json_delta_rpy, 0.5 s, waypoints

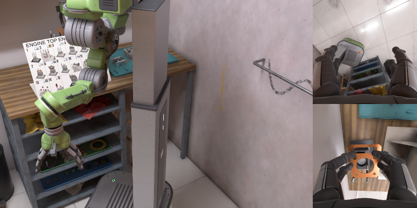R 531 -512 1047, -5 -7 -100, -76 65 0, 37, tips 18 -29 145, 18 24 145, -18 41 147, -18 -40 147. L 96 468 924, 0 0 -100, 93 37 0, 126, tips 18 74 147, 18 -74 147, -18 -74 147, -18 74 147. Base. Camera -445 1278 1782, 20 -82 -54, -97 -25 2

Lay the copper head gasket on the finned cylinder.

{"right": {"position": {"x": 40.7, "y": 17.8, "z": 0.8}, "thumb": {"thumb_x": 0.0, "thumb_y": 0.1, "thumb_z": 0.6}, "index": {"index_x": 0.0, "index_y": -0.4, "index_z": -0.4}, "middle": {"middle_x": 0.0, "middle_y": -14.9, "middle_z": -2.0}, "ring": {"ring_x": 0.0, "ring_y": 14.9, "ring_z": -2.0}}, "left": {"position": {"x": -0.1, "y": -0.1, "z": 0.1}, "rotation": {"roll": 0.0, "pitch": -0.1, "yaw": 0.0}}}
